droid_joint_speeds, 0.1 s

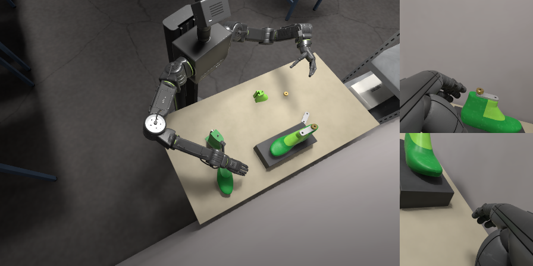R joints 104 64 -118 94 109 -32 2, 574 -275 108, -2 26 -96, 93 36 8, 81, tips 13 -23 96, 18 102 96, 4 103 97, -11 103 94, -24 100 76. L joints 29 57 8 118 86 -68 56, 496 260 322, 19 -82 -54, -98 -14 -13, 81, tips 13 10 103, 18 -89 104, 3 -89 105, -11 -90 102, -24 -88 86. Torso joints 705. Base. Camera 577 -581 1099, -24 28 -93, 71 71 3

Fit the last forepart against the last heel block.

[-0.59, -0.13, 0.61, -0.97, 1.03, -0.84, -1.78, 0.00, 0.000, 0.000, 0.000, 0.000, 0.000, 0.000, 0.000, 0.000, 0.000, 0.000, 0.000, 0.000, 0.000, 0.000, 0.000, 0.00, 0.00, 0.00, 0.00, 0.00, 0.00, 0.00, 0.00, 0.000, 0.000, 0.000, 0.000, 0.000, 0.000, 0.000, 0.000, 0.000, 0.000, 0.000, 0.000, 0.000, 0.000, 0.000, 0.000, 0.000, 0.000, 0.00]
